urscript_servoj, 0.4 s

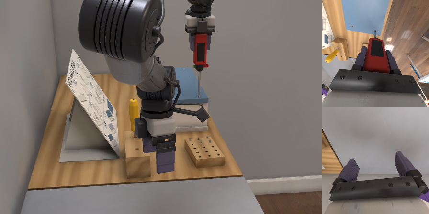R joints 11 61 -115 123 -12 -62 61, -21 -288 996, 0 0 -100, 72 -69 0, 94. L joints -48 72 -81 123 -48 -59 60, -203 350 1091, 0 0 -100, 82 57 0, 42. Torso joints 773. Base. Camera 439 -1121 1477, -45 82 -36, 88 47 -1
servoj([0.1933, 1.0718, -1.9994, 2.1520, -0.2126, -1.0884, 1.0716]) # right
rq_move(0) # right
servoj([-0.8430, 1.2510, -1.4069, 2.1391, -0.8339, -1.0311, 1.0554]) # left
rq_move(142) # left
set_torso([0.773])
set_base([0.000, 0.000, 0.0000])

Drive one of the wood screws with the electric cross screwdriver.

servoj([0.1946, 1.0770, -2.0000, 2.1571, -0.2129, -1.0895, 1.0701]) # right
servoj([-0.8254, 1.2372, -1.3999, 2.1206, -0.7994, -1.0190, 1.0307]) # left
rq_move(168) # left
set_torso([0.772])
set_base([0.000, 0.000, -0.0005])
